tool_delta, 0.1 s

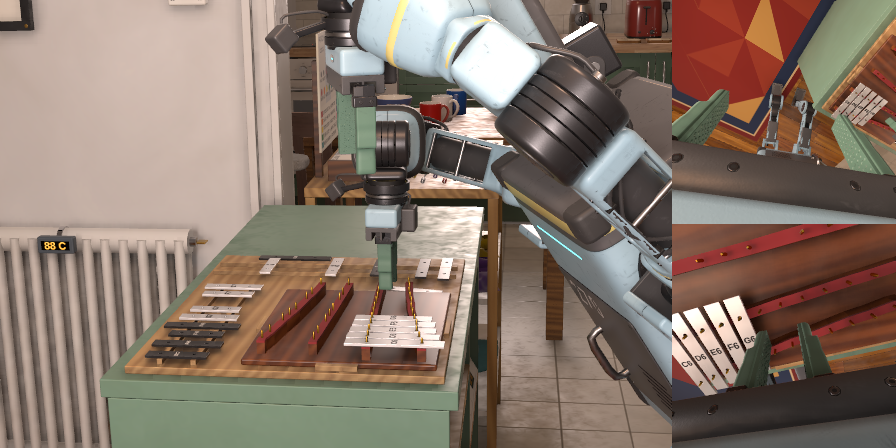R 65 507 1642, 0 100 0, 21 0 98, 30. L 16 235 1239, 0 100 0, -15 0 99, 110. Base. Camera 600, -1 25 97, 100 3 0

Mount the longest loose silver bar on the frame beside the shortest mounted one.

R508559499500500506500 L500500500500500500500 B500500500
